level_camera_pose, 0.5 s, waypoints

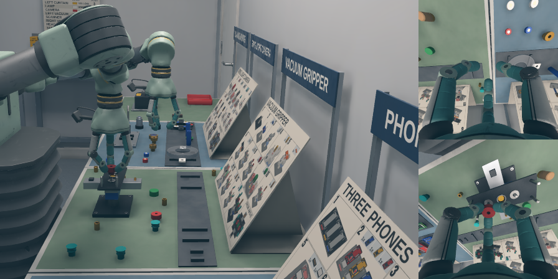R -226 396 1078, -1 100 0, 73 0 69, 20, tips 0 -17 146, 16 9 146, -16 9 146. L -138 374 1405, 0 100 0, -50 0 87, 35, tips 0 25 147, 23 -13 146, -22 -13 146. Base. Camera 523, 1 28 96, 100 -4 0
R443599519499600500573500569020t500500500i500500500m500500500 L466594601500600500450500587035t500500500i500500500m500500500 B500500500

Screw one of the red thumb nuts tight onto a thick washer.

R444601520500600501573499569005t500510496i488492494m511494495 L466594601500600500450500587036
